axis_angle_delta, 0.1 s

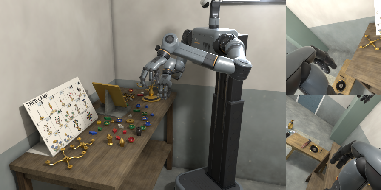R 419 72 252, 7 15 -99, 74 66 15, 59, tips 17 9 123, 27 84 125, 6 84 124, -13 40 66. L 619 298 425, 3 -1 -100, -96 -27 -2, 58, tips 17 -10 123, 27 -84 124, 6 -84 124, -13 -40 66. Base. Camera 1118 1433 810, -35 -87 -34, -92 38 -2

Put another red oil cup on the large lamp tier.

right position: 0.0 -0.1 0.0; gripper: 5.9; thumb: 0.0 0.0 0.0; index: 0.0 0.0 0.0; middle: 0.0 0.1 0.0; ring: 0.0 0.1 -0.1
left position: 0.0 -0.1 0.0; rotation: 0.99 0.08 0.12 0.1; gripper: 5.8; thumb: 0.0 0.0 0.0; index: 0.0 0.0 0.0; middle: 0.0 -0.1 0.0; ring: 0.0 0.0 0.0
base: 0.0 0.0 4.0
